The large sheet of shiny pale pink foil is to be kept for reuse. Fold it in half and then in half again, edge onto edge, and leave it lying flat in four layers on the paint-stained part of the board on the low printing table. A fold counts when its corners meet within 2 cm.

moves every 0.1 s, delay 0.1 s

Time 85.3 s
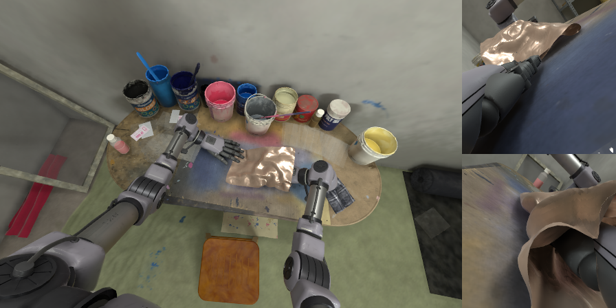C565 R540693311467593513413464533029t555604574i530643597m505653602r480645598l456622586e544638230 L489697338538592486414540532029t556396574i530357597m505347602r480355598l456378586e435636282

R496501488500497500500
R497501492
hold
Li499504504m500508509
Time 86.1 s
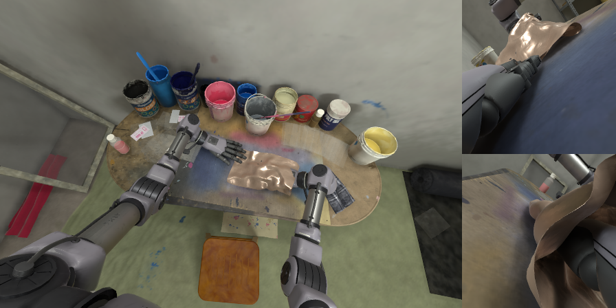C565 R538693307466593511411464530029t555604574i530643597m505653602r480645598l456622586e543640228 L490697338538592486414540532029t556396574i530357597m505346602r480356597l456378586e436636281

Li499504505m500509509
hold
Lm500508508
L500505498
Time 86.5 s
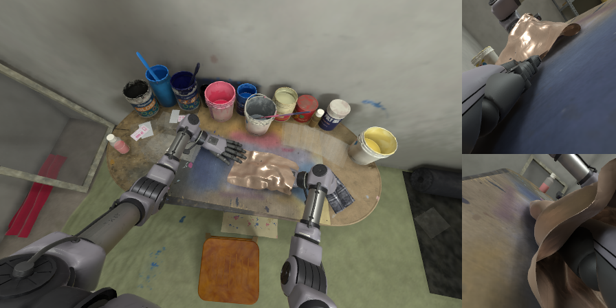C565 R538693307466593511411464530029t555604574i530643597m505653602r480645598l456622586e543640228 L490697338538592486414540532029t556396574i530357597m505346602r480356597l456378586e436636281

Lm500508508
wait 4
R500508498 L500504498
R500514497 L499502498
R500512497 L497493499m500508508
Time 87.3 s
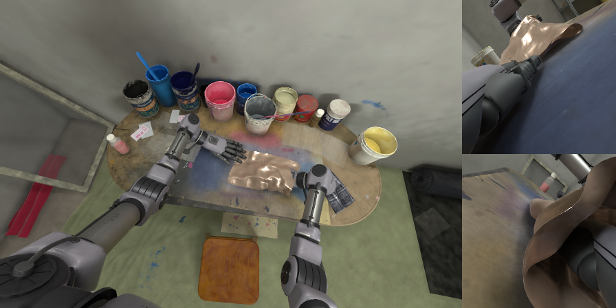C565 R538695307466593511411464530029t555604574i530643597m505653602r480645598l456622586e543640228 L491696338538592486414540532029t556396574i530357597m505347602r480356597l456378586e436636281

L493483500i499503504
Ri500499501m500498502 L486481503i500499500
Rm500497503 L480485506i500497497m500496497
Ri500498502r500498502 L476491508i500497497m500493493
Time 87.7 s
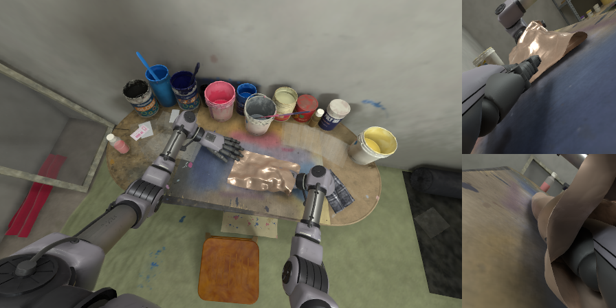C565 R538696307465593512412463530031t555604574i530645595m505655600r480646596l456622586e544640228 L486690339535593487413538532024t556396574i530359600m505354610r480356597l456378586e432638280

Rt501500500i500497502m500496504 L474496508i500500499
L473498507m500497496
Ri500497503m500496505 L472499507i500499498
L474502504500498500500
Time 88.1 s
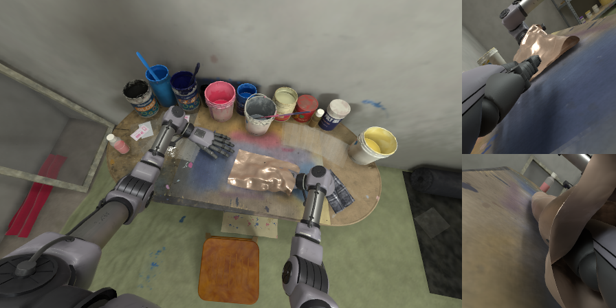C565 R538696307465593512412463530030t556604574i530644595m505655600r480645597l456622586e544640228 L475688342535593487413537532028t556396574i530359599m505347603r480356597l456378586e426635282

Rt499500500m500496505 L476504501500497500500
Ri500497503r500498502 L485504499500498500500
Ri500497504m500495505
L501500500
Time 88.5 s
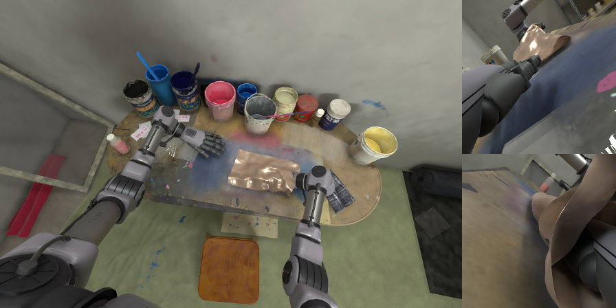C565 R538696307465593512412463530030t555604574i530643596m505654601r480645597l456622586e544640228 L467689343536593488412538530029t556396574i530357597m505347602r480356597l456378586e419634283

Rm500495505
L500500499
Rm500495506
hold
hold
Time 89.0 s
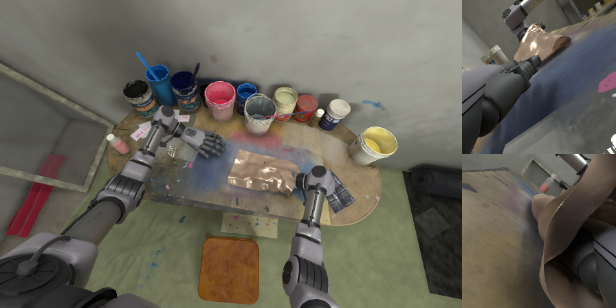C565 R538696307465593512412462529030t555604574i530643597m505654601r480644598l456622586e544640228 L468689343536593488412538530029t556396574i530357597m505347602r480356597l456378586e419634283

hold
Rm500495506
L503500496
R500504498r500500501 L510499488
L517499480500501500500
